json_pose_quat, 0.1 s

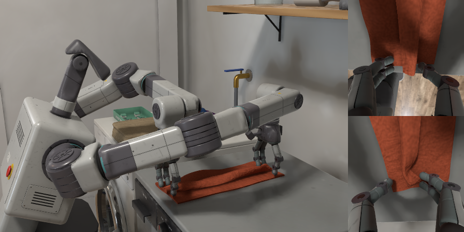R 782 -222 28, 0 0 -100, 0 100 0, 56, tips 0 -37 145, 12 36 146, -12 37 147. L 431 -224 29, -1 0 -100, 1 -100 0, 50, tips 0 34 145, 12 -33 146, -12 -33 146. Camera -7 -1327 578, 37 89 -27, 92 -39 -2
{"right": {"position": [0.782, -0.222, 0.028], "rotation": [0.000, -0.002, 1.000, 0.000], "gripper": 0.056, "thumb": [0.000, -0.037, 0.145], "index": [0.012, 0.036, 0.146], "middle": [-0.012, 0.037, 0.147]}, "left": {"position": [0.431, -0.224, 0.029], "rotation": [0.000, -1.000, -0.004, 0.003], "gripper": 0.050, "thumb": [0.000, 0.034, 0.145], "index": [0.012, -0.033, 0.146], "middle": [-0.012, -0.033, 0.146]}}

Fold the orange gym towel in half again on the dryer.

{"right": {"position": [0.783, -0.233, 0.030], "rotation": [-0.001, -0.002, 1.000, -0.024], "thumb": [0.000, -0.038, 0.146], "index": [0.012, 0.037, 0.147], "middle": [-0.012, 0.036, 0.147]}, "left": {"position": [0.432, -0.235, 0.031], "rotation": [-0.026, -1.000, -0.004, 0.001], "gripper": 0.051, "thumb": [0.000, 0.035, 0.145], "index": [0.012, -0.034, 0.146]}}
